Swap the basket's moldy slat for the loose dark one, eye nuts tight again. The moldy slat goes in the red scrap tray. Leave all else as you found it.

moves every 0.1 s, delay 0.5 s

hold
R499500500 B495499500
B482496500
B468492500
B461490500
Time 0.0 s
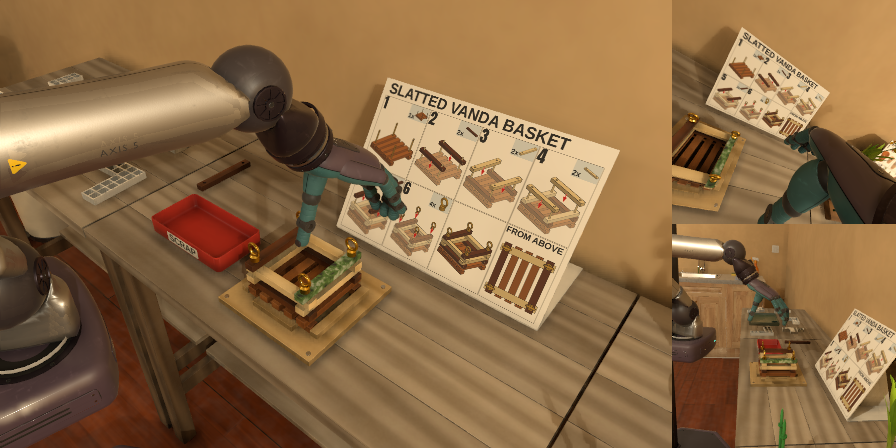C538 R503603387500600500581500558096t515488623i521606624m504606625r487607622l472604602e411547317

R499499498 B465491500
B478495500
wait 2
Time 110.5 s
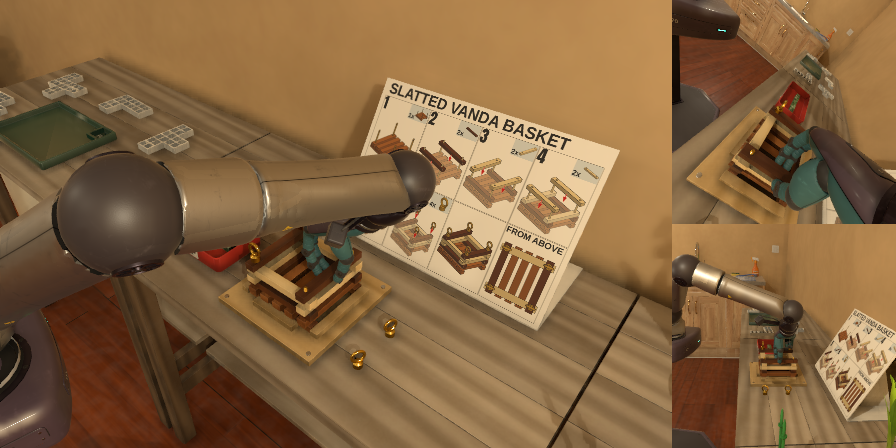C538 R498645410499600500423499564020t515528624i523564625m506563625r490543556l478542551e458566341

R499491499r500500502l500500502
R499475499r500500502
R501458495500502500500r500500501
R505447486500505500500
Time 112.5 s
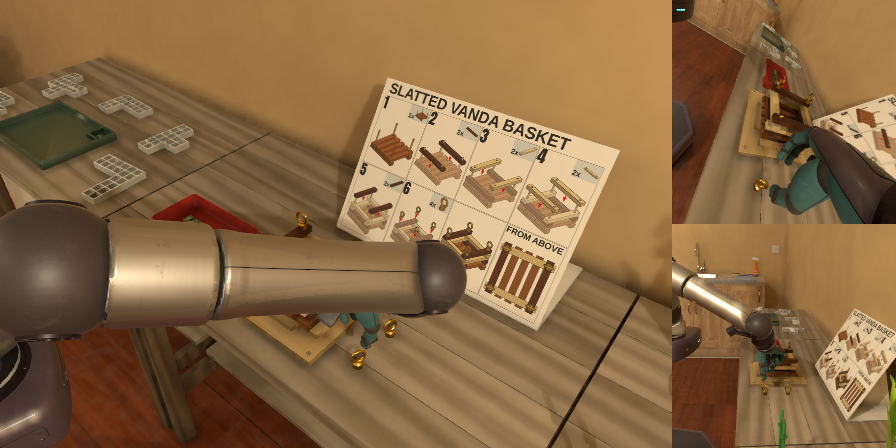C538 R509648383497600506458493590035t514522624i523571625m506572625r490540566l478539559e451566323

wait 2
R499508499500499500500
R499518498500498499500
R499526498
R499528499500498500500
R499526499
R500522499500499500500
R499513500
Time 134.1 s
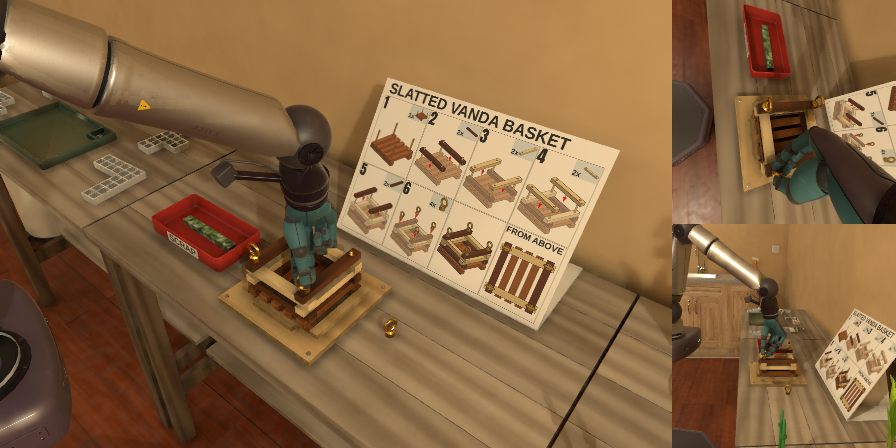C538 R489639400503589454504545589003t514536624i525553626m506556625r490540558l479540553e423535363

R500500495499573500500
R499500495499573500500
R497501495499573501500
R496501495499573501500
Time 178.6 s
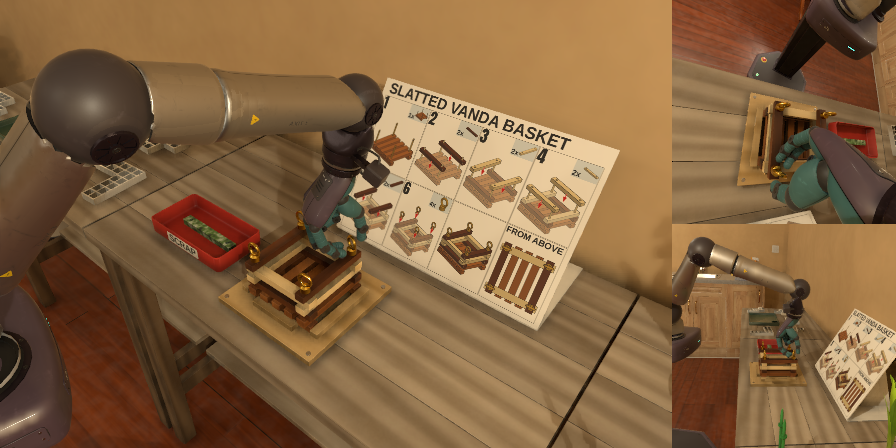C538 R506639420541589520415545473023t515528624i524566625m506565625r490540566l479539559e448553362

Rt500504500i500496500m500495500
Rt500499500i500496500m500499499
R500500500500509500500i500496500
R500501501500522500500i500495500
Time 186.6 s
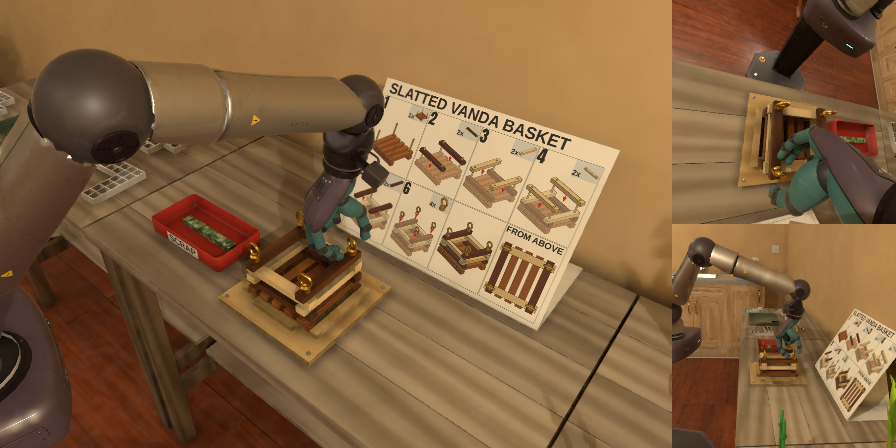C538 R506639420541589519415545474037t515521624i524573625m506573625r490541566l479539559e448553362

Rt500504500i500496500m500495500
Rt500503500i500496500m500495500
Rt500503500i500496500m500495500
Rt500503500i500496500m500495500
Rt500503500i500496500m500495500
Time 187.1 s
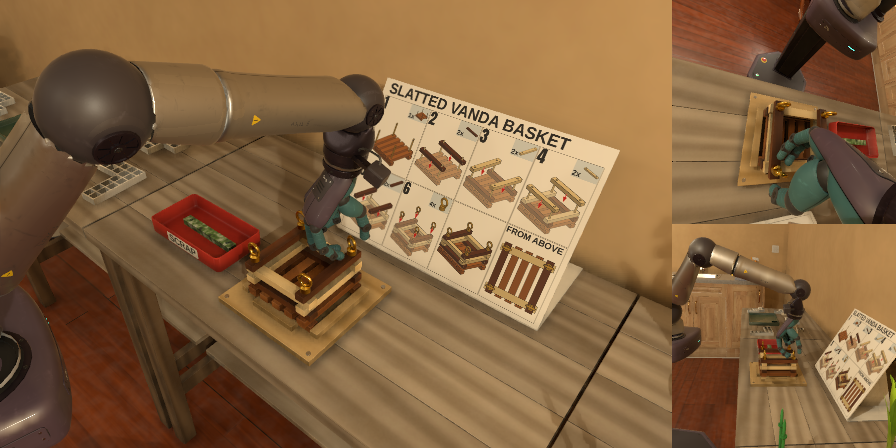C538 R506639420541589519415545473035t515522624i524572625m506572625r490541566l479539559e448553362

Rt500504500i500496500m500495500
Rt500504500i500496500m500495500
Rt500498500i500496500m500495500
Ri500496500m500499499
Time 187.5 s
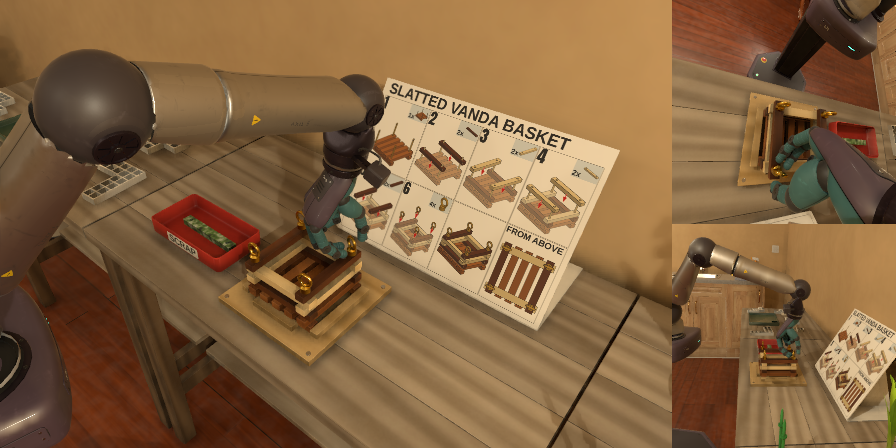C538 R506639420541589519415545473023t515527624i524566625m506564625r490541566l479539559e448553362

Ri500496500m500500499
Ri500496500
Ri500495500
Ri500495500
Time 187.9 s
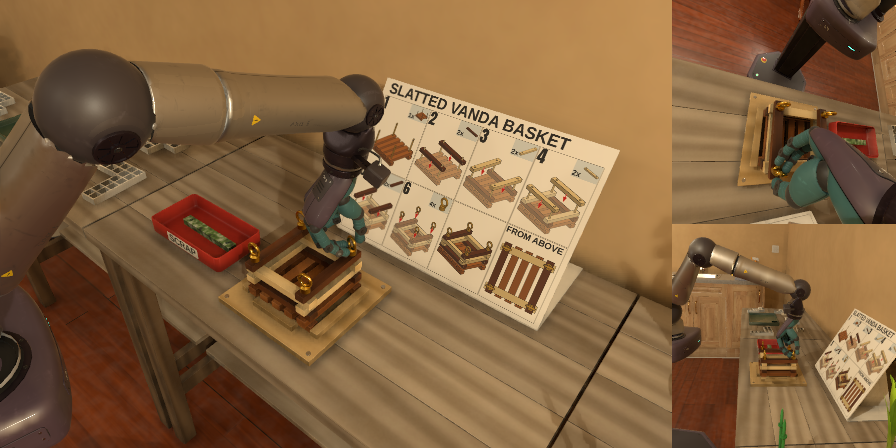C538 R506639420541589519415545473013t515531624i524561625m506558626r490541566l479539559e448553362

Rt500501500
Rt500506499i499498499m500498499r500500499
Rt501508498i498497498m500497498r500500497l500500498
Rt501508498i499496498m500496498
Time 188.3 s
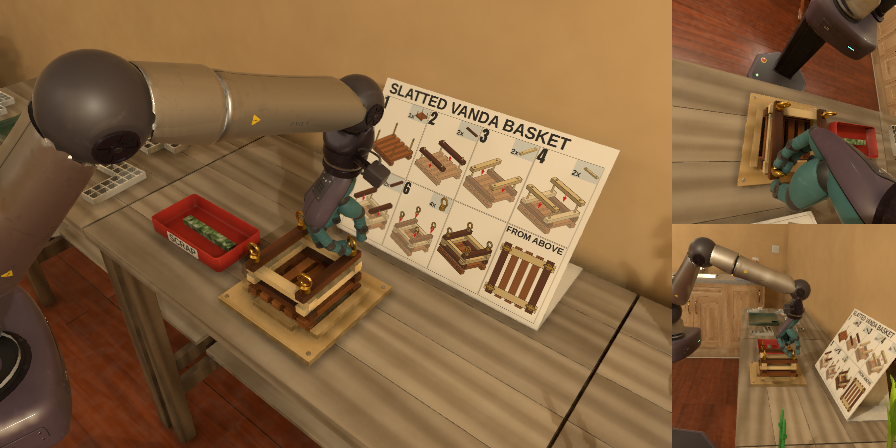C538 R506639420541589519415545473015t515528624i524557625m506558625r490541566l479539559e448553362

Rm500496499r500500497l500500498
Rt500504500l500501498
Rt500505499i498495498m500495498r500501498
R500499500500504499500t500506499i498494498m500495498r500501498l500501498
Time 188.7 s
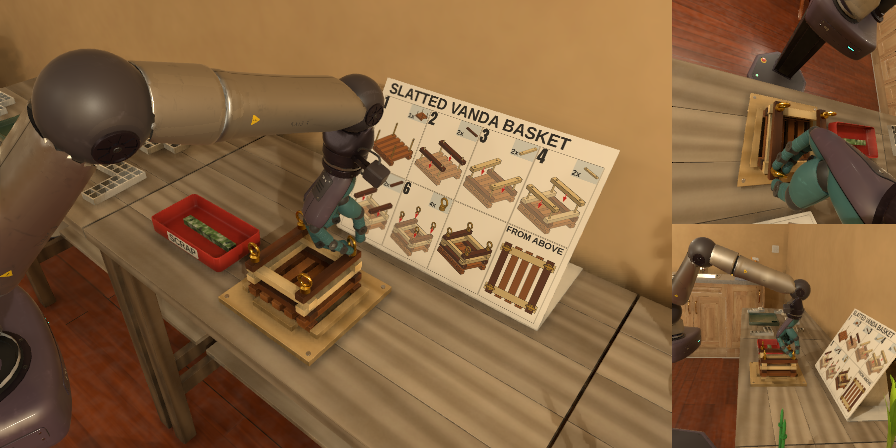C538 R506639420541589519415545473010t515531624i524554626m506558625r490541566l479539559e448553362

R500500501500515499500t501508498i498493498m500494498r499501497l500500498
R499500502500530499500t501509497m500493497l500500498
R500500504500548499500t501510497i498492497m500492497r500501498
R500500504500562499500t501511497i498492497r500501498l500501498
R502500505501570499500t501512496i498491497m499492496r500501498
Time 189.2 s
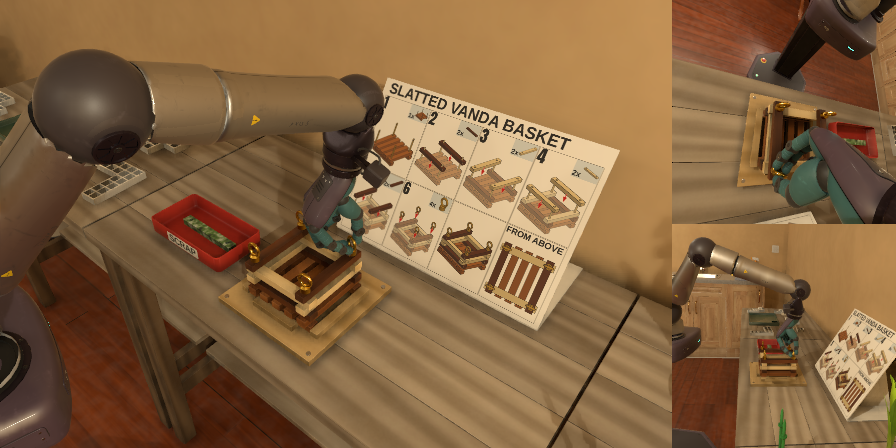C538 R506639420541589519415545473006t516535623i524554625m506557625r490541562l479540556e448553362

R502500505501573499500t501514495m499491496
R503500504501574499500
R504500503500574499500
R504500502500573499500
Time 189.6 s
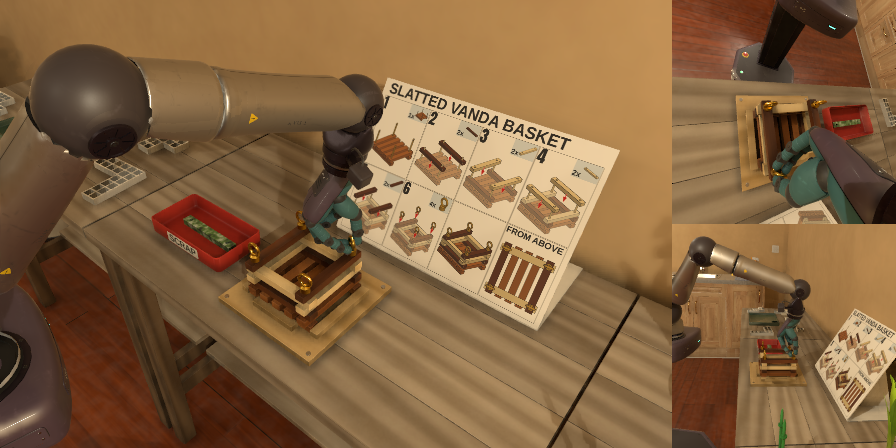C538 R506639420545589506411545499005t515535623i524554626m506557625r490542559l478540554e447552364

R505500500500573499500t503514495r500500499l500500499
R505500499500573499500
R504500498500574499500
R504500497500573499500
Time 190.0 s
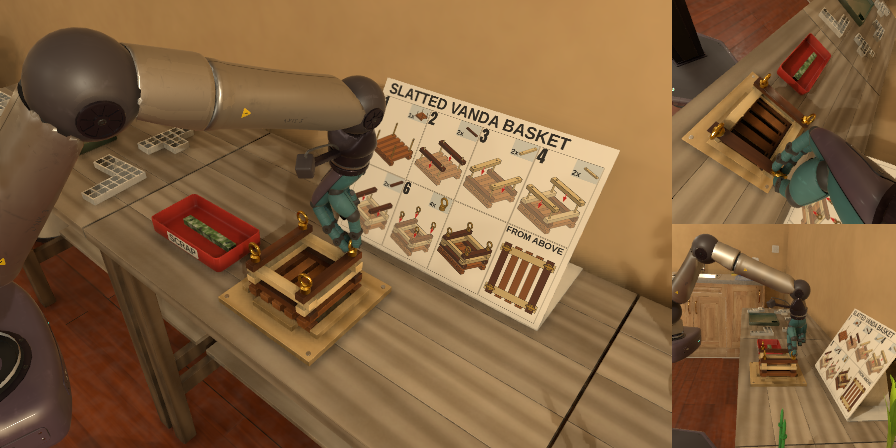C538 R506639421535589470440545565004t514535623i525552626m506556625r490543557l478541552e444550368

R503500496500573500500
R502500495499573500500
R501500495499573500500
R499500495499573500500
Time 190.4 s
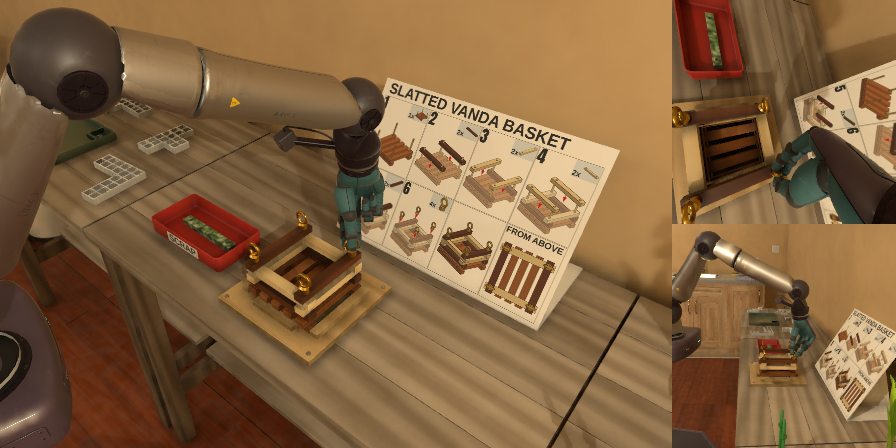C538 R507639421500589454511545588004t514535623i525552626m506556625r490543557l478541551e440547374

R498500494499573500500
R497500494499574501500
R496500495500574501500
R495500496500573501500t503513496i497492496r500501499
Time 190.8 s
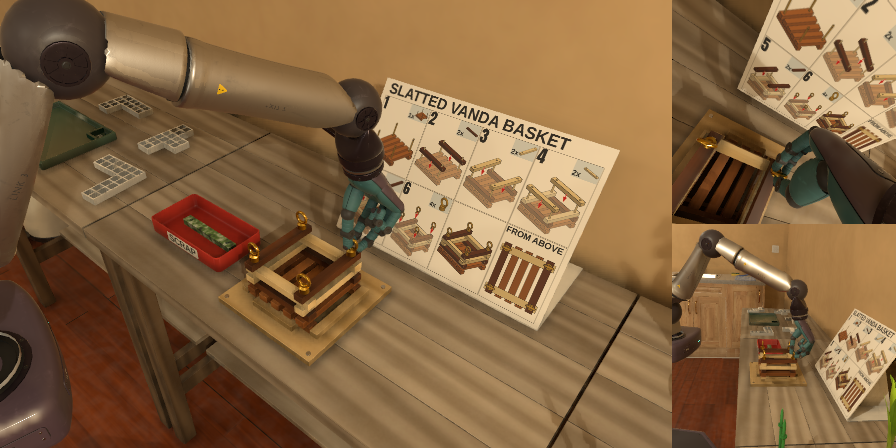C538 R508639420465589471575545549004t515535623i525552626m506556625r490543556l478541551e435545381

R493500497500573501500
R493500498500573501500
R492500499500573501500
R492500500500573501500
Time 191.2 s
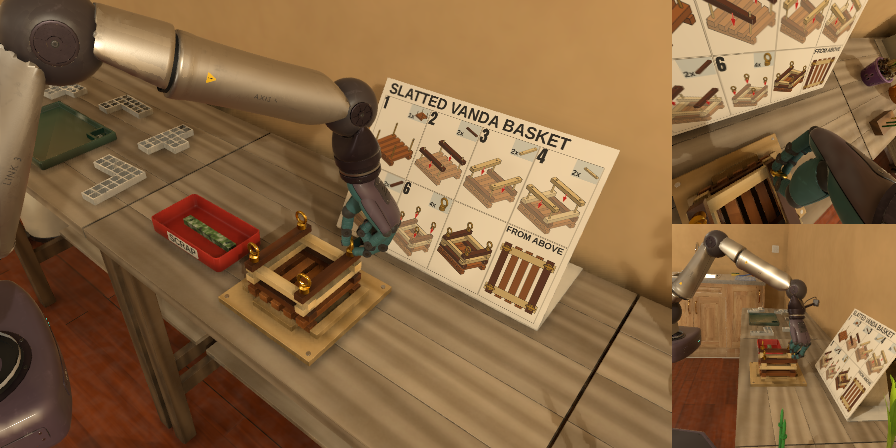C538 R508639420455589503588545484004t515535623i525552626m506556625r490543556l478541551e430546389

R493500501501573501500
R493500503501573501500
R494500504501573501500
R495500504501573500500
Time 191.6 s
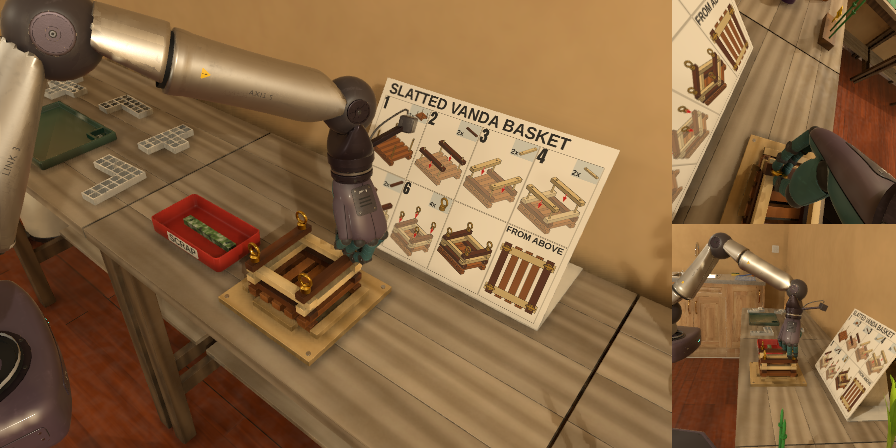C538 R508639419474589537545545423005t515535623i524553625m506556625r490543556l478541551e427547396

R496500504502564500500
R498500503502542500500
hold
R500500500501507500500
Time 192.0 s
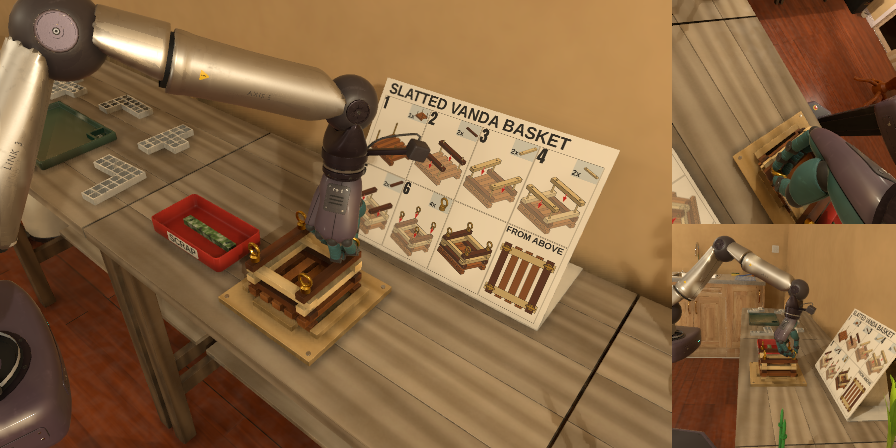C538 R507639419516589542461545420005t515535623i524554625m506556625r490543556l478541551e426550402

hold
hold
hold
R501500499501498499500t501513496
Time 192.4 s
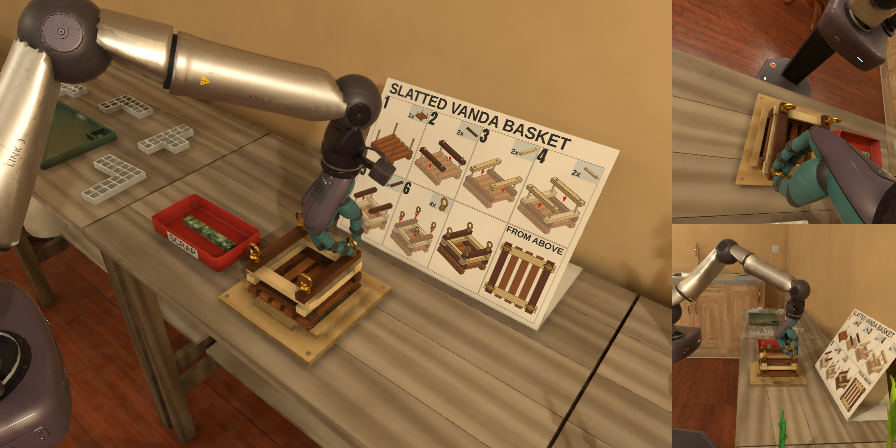C538 R506639420540589521417545467005t515535623i524553625m506556625r490543556l478541551e426552405

R501500499501496499500t501508497i498496498m500496497r500499501l501500501
R501499498501488499500t501497500i500507500m500506499r500500504l501500503
R502498498501477500500t500488501i500516500m500515500r500496507l500499505
R502497497500459500500t500486501i500517500m500515500r500498507l501498507
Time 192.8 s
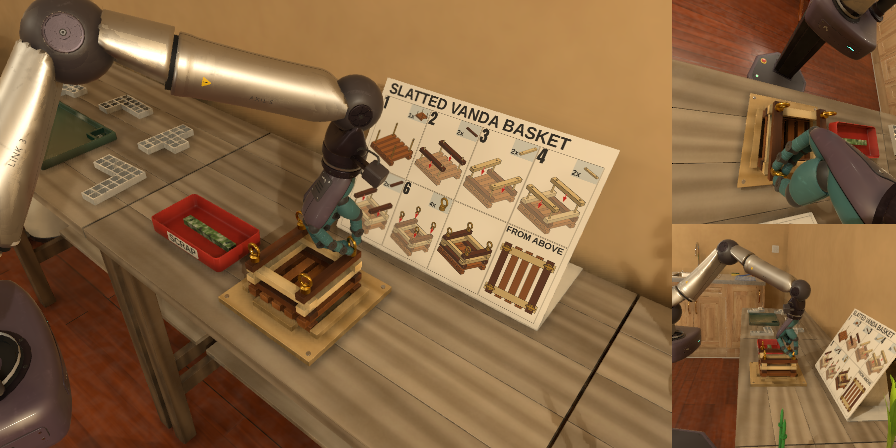C538 R506639420541589518415545473004t515535623i524553625m506556625r490543556l478541551e426553406

R503496496500443500500t500489501i499513500r500499505
R504497496500432500500r500501503
R505498496500428500500i500501500r500500502
R505498498500427500500
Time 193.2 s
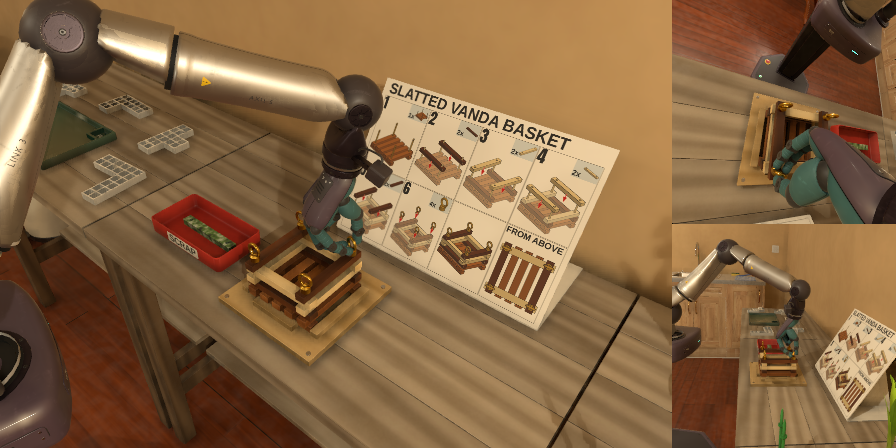C538 R506639420540589522417545467009t515534623i524557625m506560624r490543559l478541553e426552405

R505499499500427500500
R505499501499427500500
R504499502499427500500
R503500503500427500500
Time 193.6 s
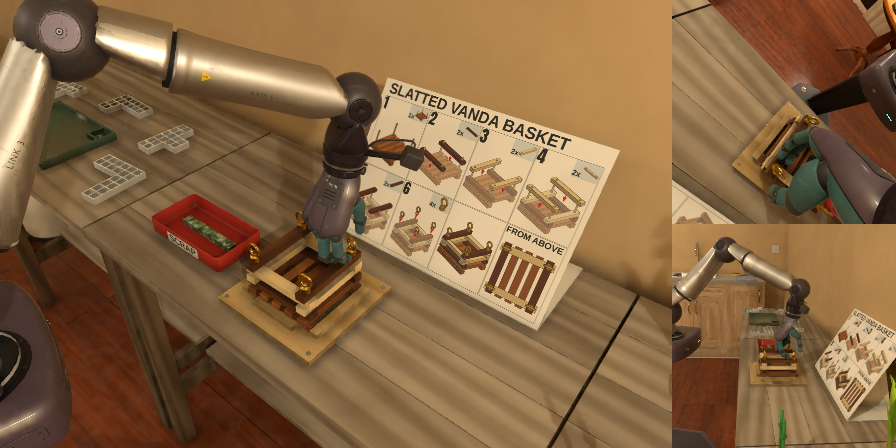C538 R507638420518589542455545423037t515521624i523573625m506573625r490541565l479539559e426550402

R503500503500427500500
R502499504500427500500
R501499505500427499500
R499499505500427499500
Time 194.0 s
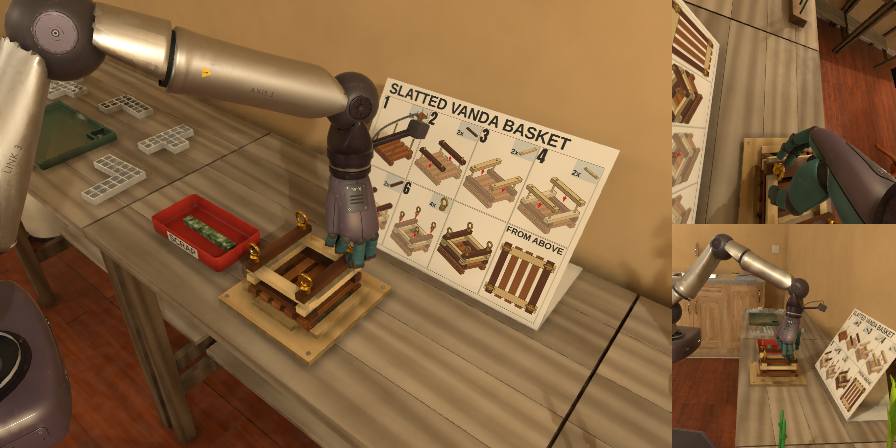C538 R507638420479589541530545416037t515520624i524572625m506573625r490540566l479539559e427548397

R498499505500427499500
R497499504500427500500
R496499504501427500500
R495499503501426500500
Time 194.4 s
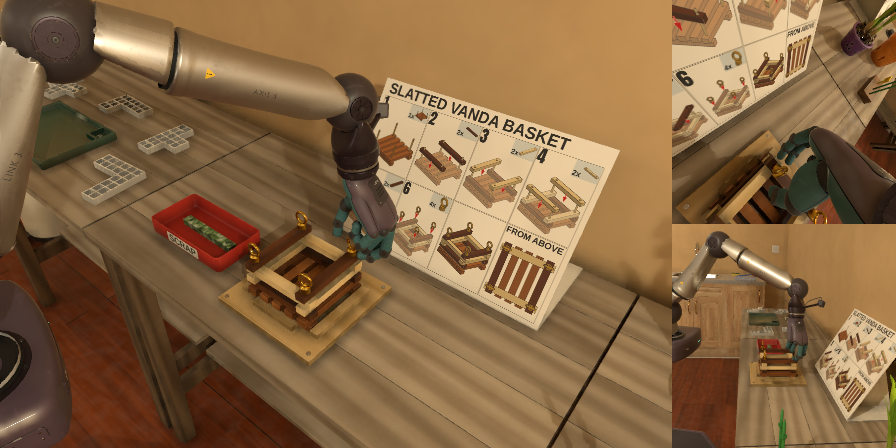C538 R507638420455589510583546469037t515520624i524572625m506573625r490540566l479539559e430546391

R495499501501426500500
R494499500500427500500
R494499499500427500500
R494500498500427500500
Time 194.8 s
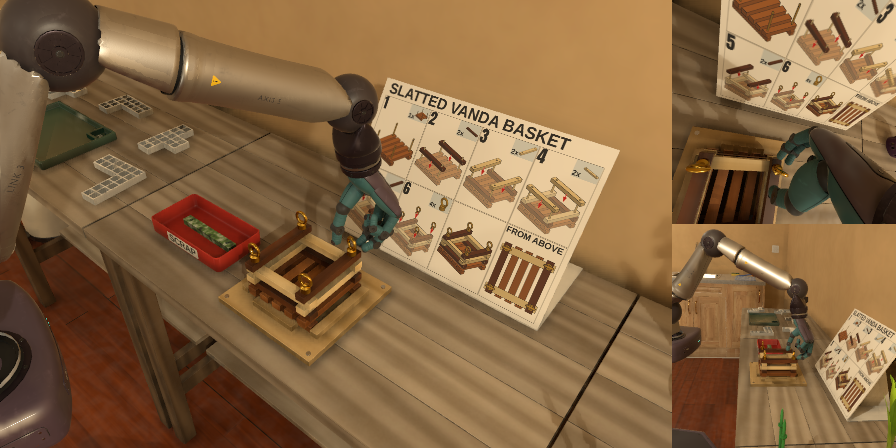C538 R507638421463589472578546543037t515520624i524572625m506573625r490540566l479539559e433545384

R494500497500427500500
R495500496500427501500
R495499495500427501500
R497500494500427501500
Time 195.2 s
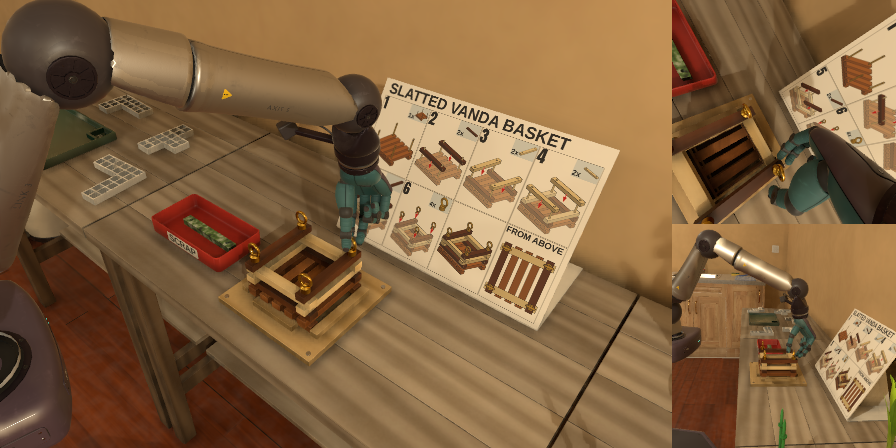C538 R507638421492589454526546585037t515520624i524572625m506573625r490540566l479539559e438546376

R498500493500427500500
R499502493500427500500
R500503494500430501500
R500502496500451501500
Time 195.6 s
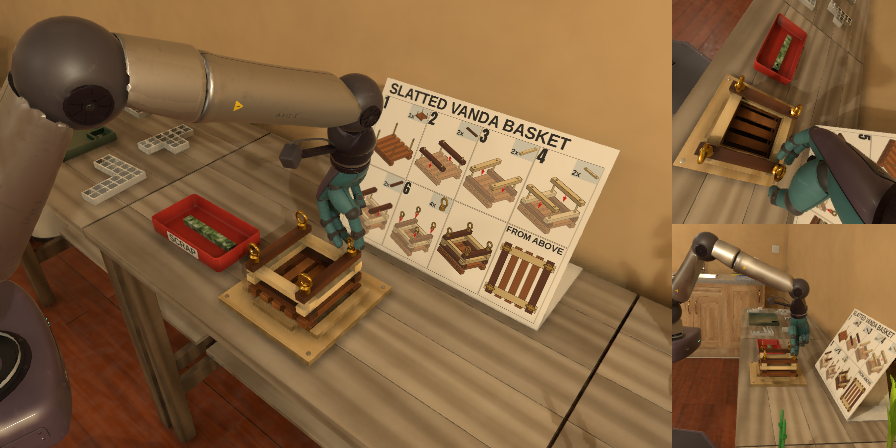C538 R506638421533589468444546569037t515520624i524572625m506573625r490540566l479539559e442548370

R500501498500474501500
hold
hold
hold
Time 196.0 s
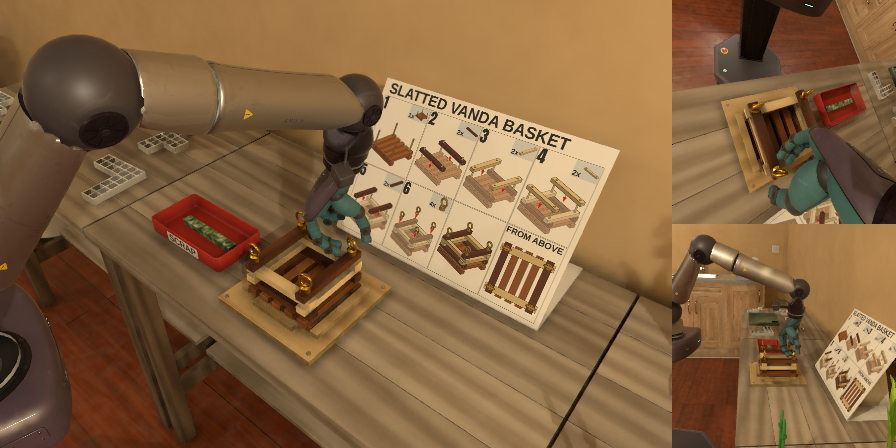C538 R506639420546589500412546511037t515521624i524572625m506573625r490540566l479539559e446551365

Ri500501500
Rt500506500i500496500m500496500
hold
Rt500505500i500496500m500496500
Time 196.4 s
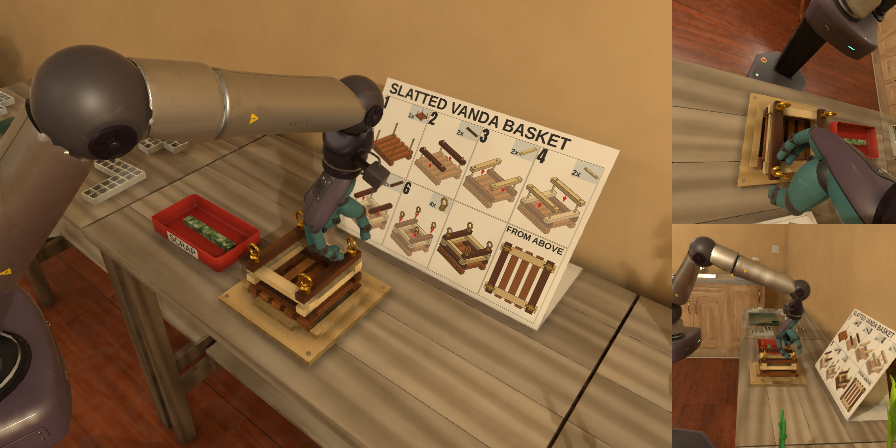C538 R506639420541589519415545473037t515521624i524572625m506573625r490540566l479539559e448552363

Rt500504500i500496500m500496500
Rt500504500i500496500m500496500
Rt500504500i500496500m500496500
Rt500504500i500496500m500496500
Rt500504500i500496500m500496500
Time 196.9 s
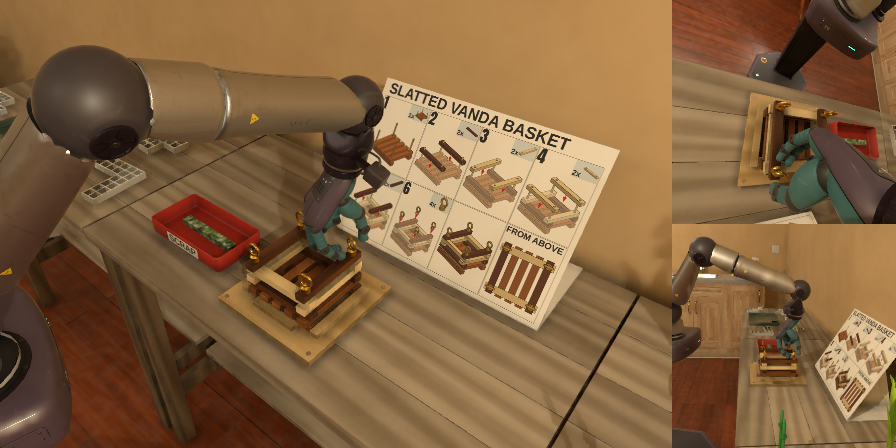C538 R506639420541589519415545473028t515526624i524568625m506569625r490540566l479539559e448552363

Rt499504500i500495500m500496500
Rt499504500i500495500m500496500
Rt500504500i500495500m500496500
Rt500505500i500495500m500496500
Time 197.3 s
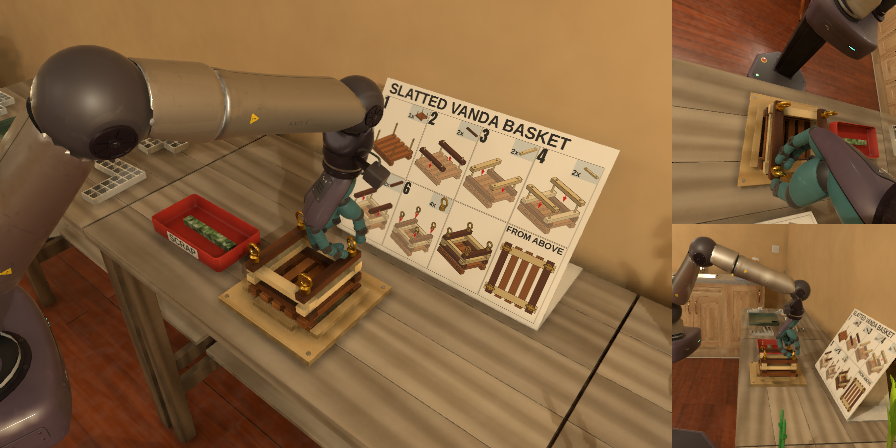C538 R506639420541589519415545473019t515530624i524564625m506564625r490540566l479539559e448552363

R499499500500506499500t500500499i500494500m500496500
R499500501500517499500i500494500m500501500e501500500
R499501502500534499500t501509497i499498498m500497498r500500499
R500501504500551500500t502516496i498497498m500494497r500500497l500500498
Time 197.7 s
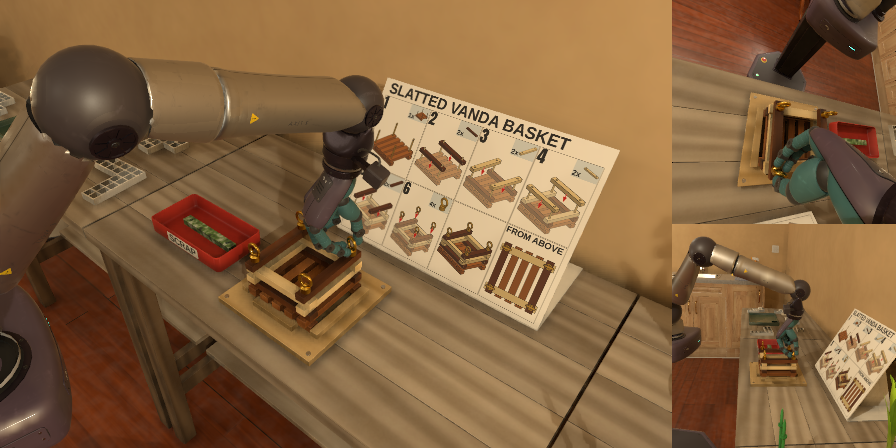C538 R506639420541589519415545473009t515535625i524558625m506559625r490540566l479539559e448552363

R500500505501563500500t503521494i498495497m500491496
R501500505501570500500t503519494i498492497r500500497l501500497
R502500505501572499500r500500497
R503500504500572499500l501500498
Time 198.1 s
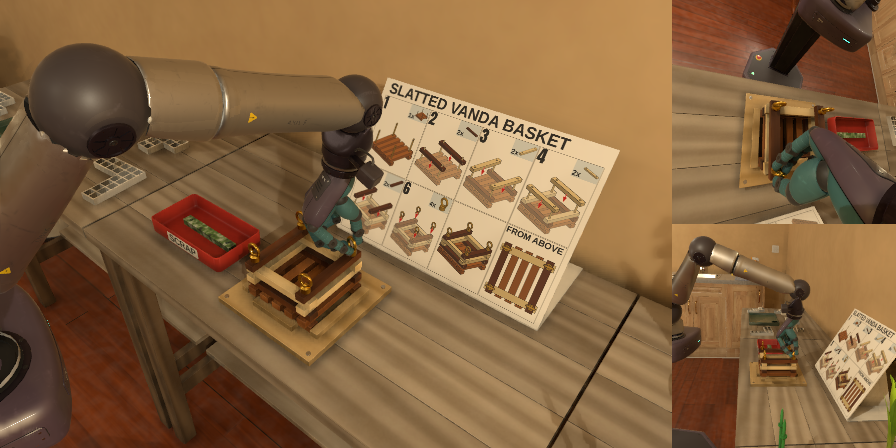C538 R506639420544589514413546483007t515534624i525553626m506558626r490540566l479539559e447552363

R503500503500572499500r500500497l500500498
R504501502500572499500
R504500501500572499500r500500497l500500498
R505500500500572499500
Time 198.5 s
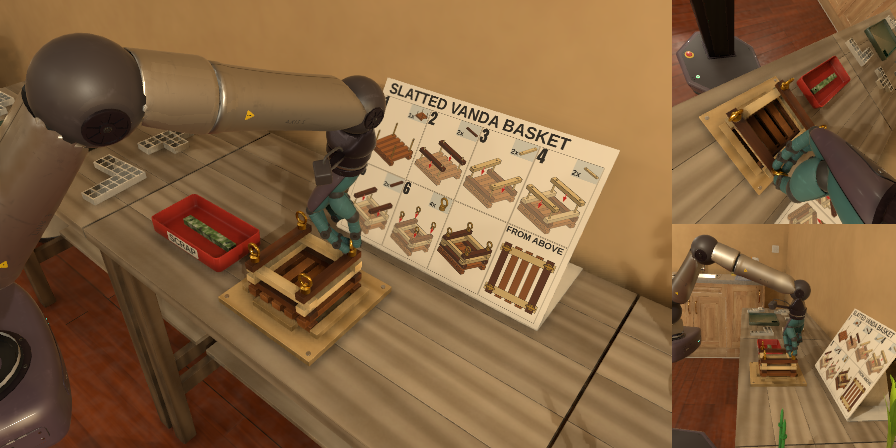C538 R506639421541589481424545546005t514537624i525555626m506559625r490540562l479539556e446551366

R505500499500573499500r499501498l500501498
R504500497500573499500
R504500497499572499500
R503500496499572499500r500501499l500501499
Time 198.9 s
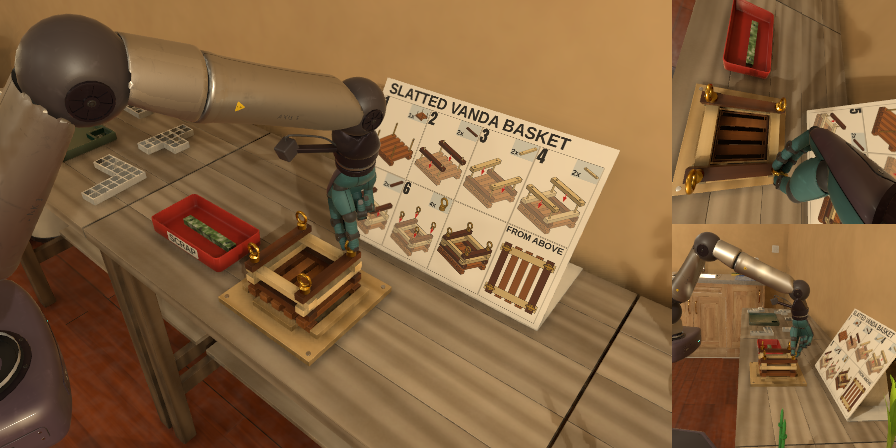C538 R507639421513589456484546588005t514537624i525554626m507558625r491540559l479539554e442548371

R502500495499572500500
R500500494499572500500
R499501494499572500500r500502499
R498501494499572500500
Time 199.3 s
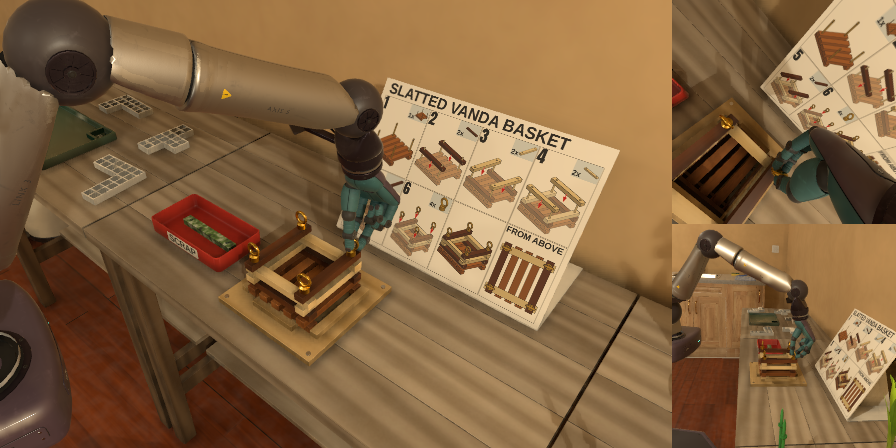C538 R507639421480589460549545575004t514537624i525554626m507558625r490541557l479540552e437546378

R497501495499573501500
R495501495500573501500
R494501496500572501500
R493501496500572501500
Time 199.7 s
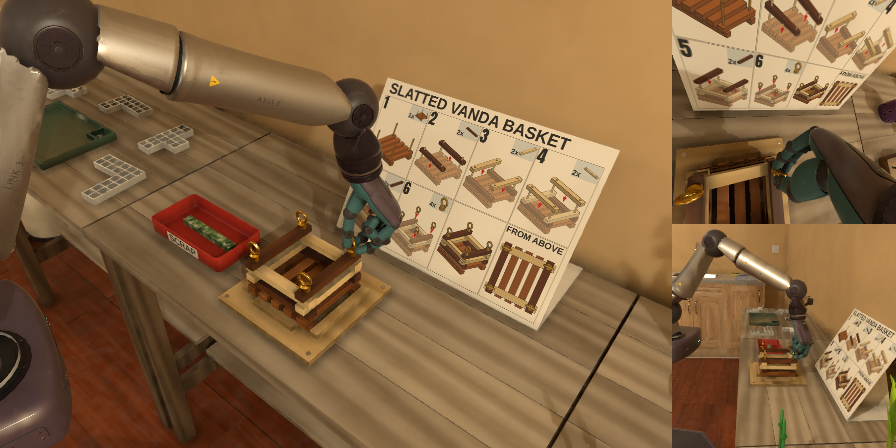C538 R508639420456589489589545512004t514537624i525554626m507559625r490542556l478541551e432545386

R493501498501572501500
R493501499501572501500
R494501500501570501500
R494501501501566501500t505517493
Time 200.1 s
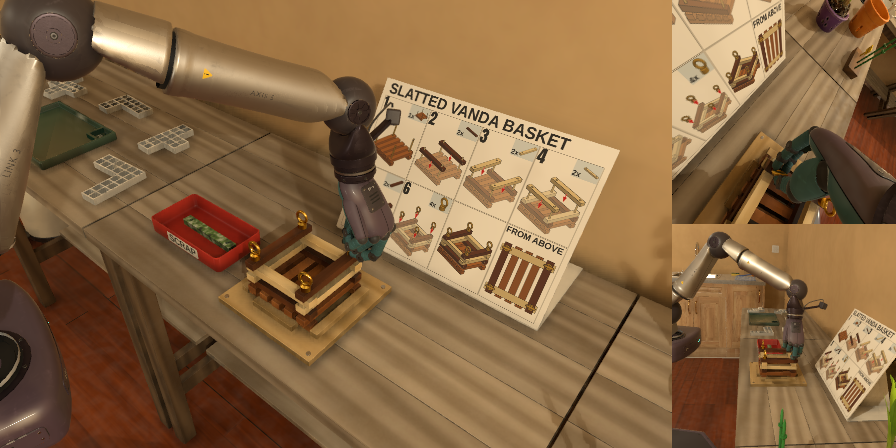C538 R508639420463589526567545441004t514537624i525554626m507558625r490543556l478541551e429546394

R495501502501560501500
R495501502501554501500
R496500502502548501500t507517494i497493497
R497500502502542500500
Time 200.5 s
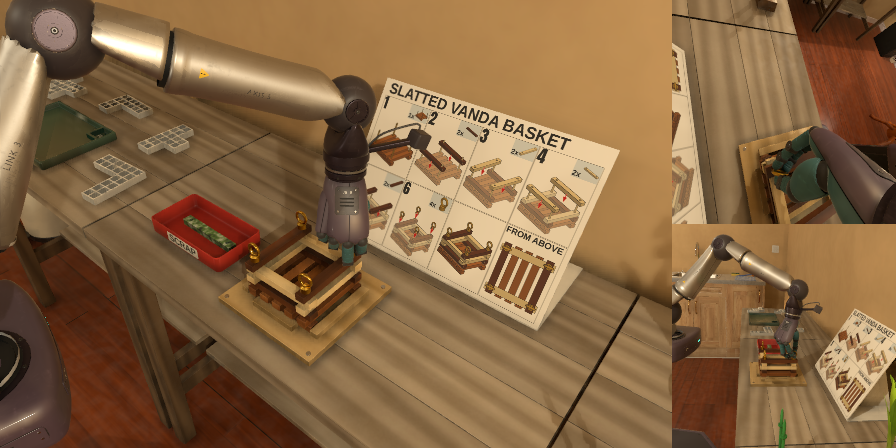C538 R507639419496589545500545411004t513537624i525554626m507559625r490543556l478541551e427549400

R497500502502536500500
R498500502502529500500t510518494
R498500502502521500500t511518494m498487495
hold
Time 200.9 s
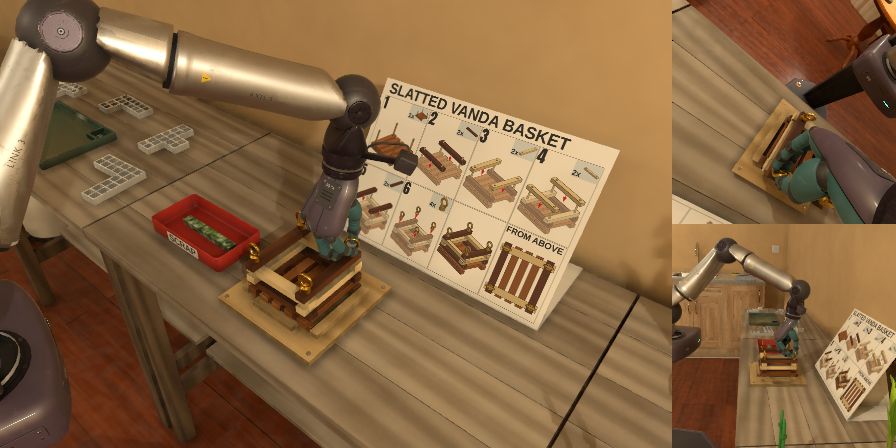C538 R507639420529589534435545438004t511538624i525553625m507560625r490543556l478541551e426551404

Rt513518494m499486494
hold
hold
Rt514517494m500488494
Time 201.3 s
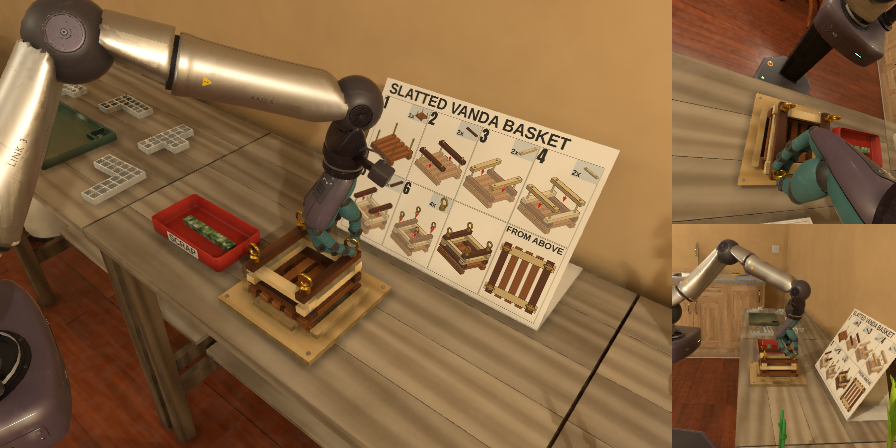C538 R507640420541589520416545469005t510537623i524553625m507561626r490543556l478541551e426553406

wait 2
R499499499500500500500i497493497m500486494
hold
Rm499487494
hold
R499499499500500500500m499486493
hold
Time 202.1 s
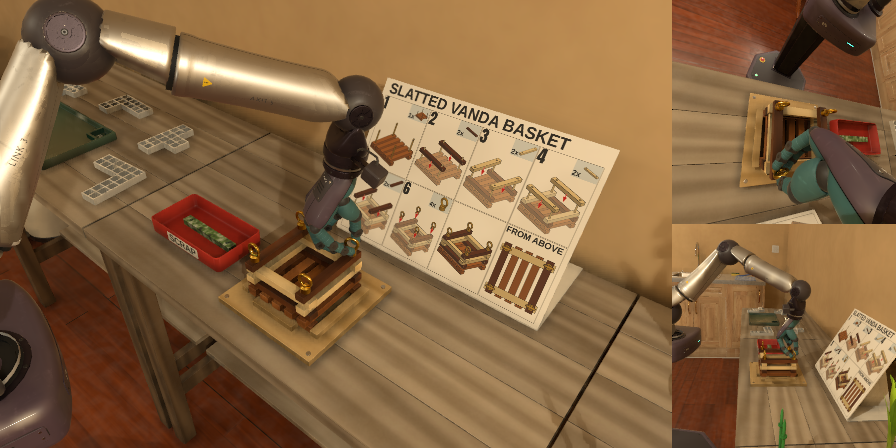C538 R507639420542589517414545475004t510538623i525553625m506561626r490543556l478541551e426553406

hold
hold
Rt510512496i498494497m500491496
Rt503503499i499498499m500497499
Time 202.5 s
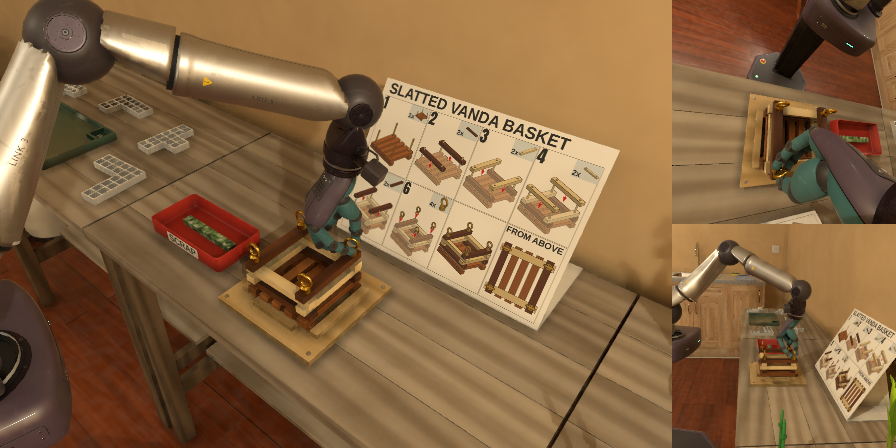C538 R507639420542589516414545475004t510538623i525553625m505560626r490543556l478541551e426553407

Rt500499500i500501500m500501500
Rt500496500i500504500m500504500
Rt501495500i501507500m500505500
Rt504481500i500522500m500518499r500499502l501498503
Rt505470500i500526501m501524500r500498506l500498505
Rt503478500i499522500m501517499r500498504
R500500499t501489500i499515500m501507500r500499506
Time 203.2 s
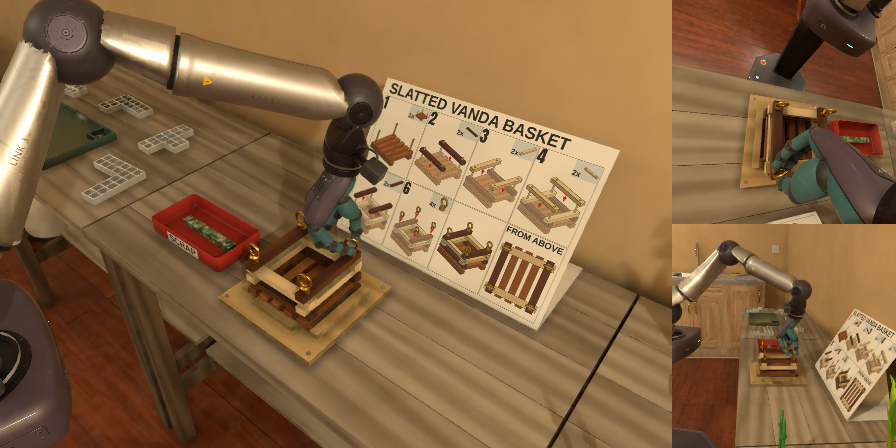C538 R507639420542589515414545474004t510538623i525553625m505560626r490543556l478541551e426553407

Ri499514500r500499505l501500502
Rt501500501i499514500
Ri499515500r500500502l500500502
Ri499516500l500500502
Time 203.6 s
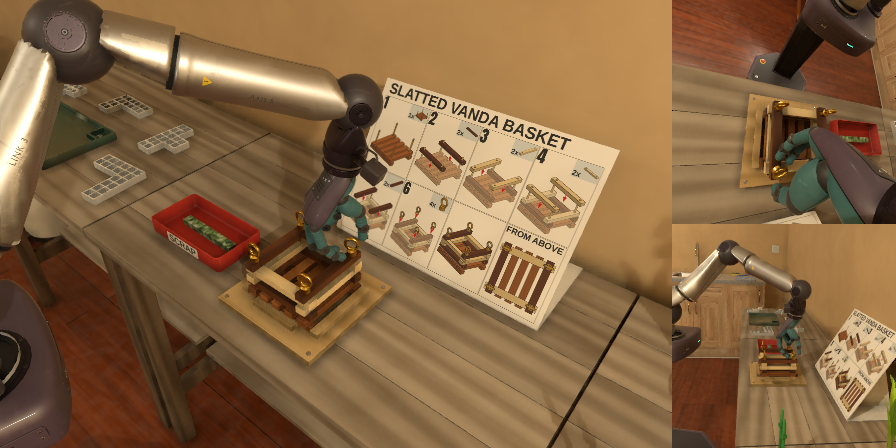C538 R506639420542589516414545475042t513519624i525572625m505579626r490542558l479539554e426553407

Ri500517500
R498500499501500500500i500517500
R498486499503500500500i501518499e496496498
R495469497i501518499e491491496
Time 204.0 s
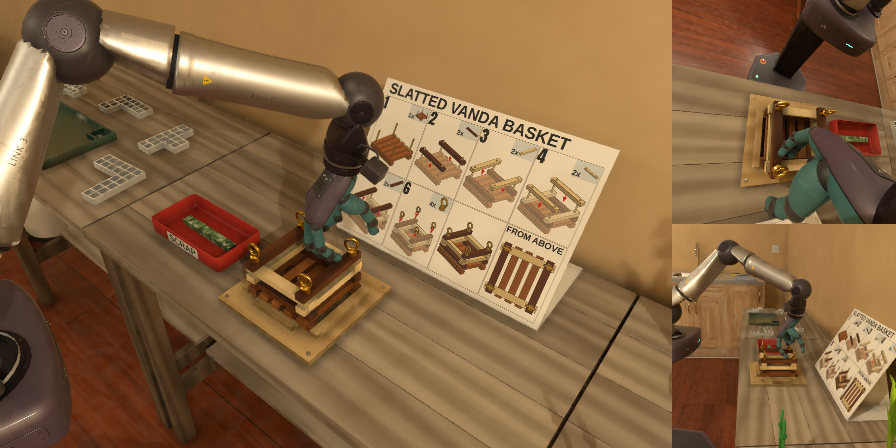C538 R507639420542589516414545475060t515508624i523579625m506586626r490540565l479539557e426553406

R490452490i501511498l500500501
R483442481i500493501
R476441472i500488501
R474446468
R477457472i500495500
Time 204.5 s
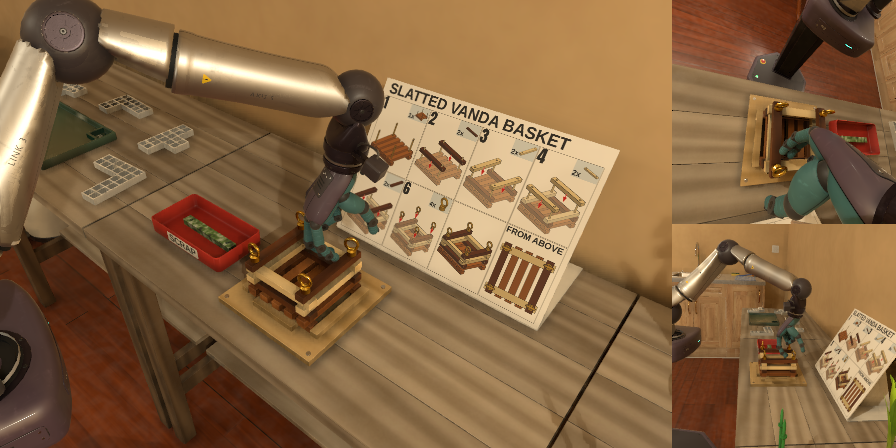C538 R507637420542589516414545475064t515508625i523588626m506586626r490540566l479539559e425553406

R483469478
R490483487
hold
hold
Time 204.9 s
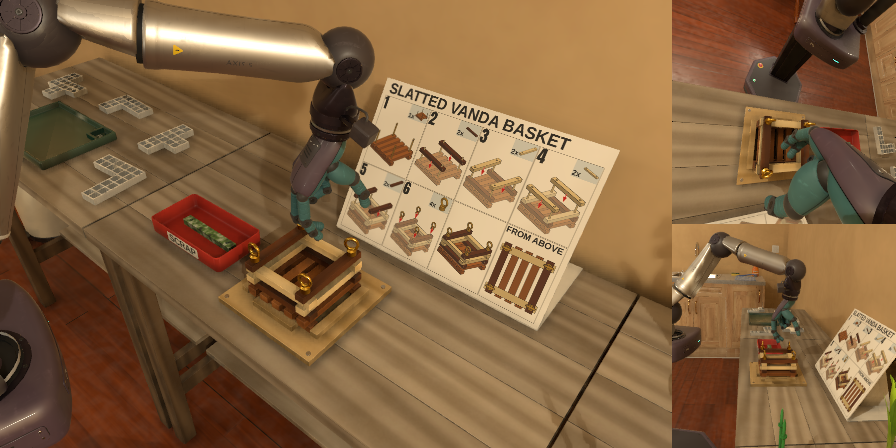C538 R502620415543589518415546476065t515508625i524590625m506586626r490540566l478539560e418545401

R499499499
hold
hold
hold
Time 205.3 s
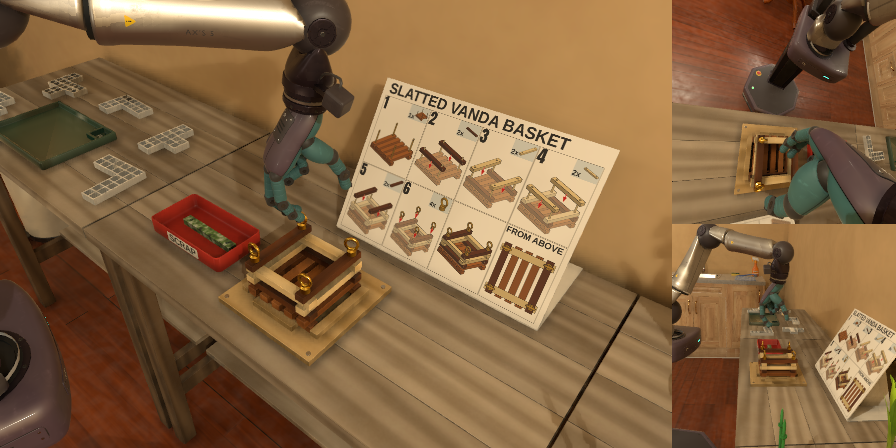C538 R495608407543589518415546476063t515508625i524586625m506586626r490540566l478539560e410538394

hold
hold
hold
hold
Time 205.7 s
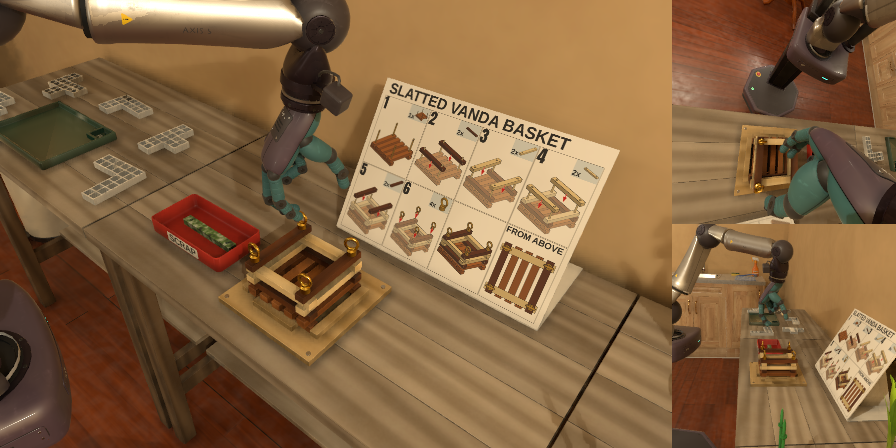C538 R495607407542589518415546476063t515508625i524586625m506586626r490540566l478539560e410538393

hold
hold
hold
hold
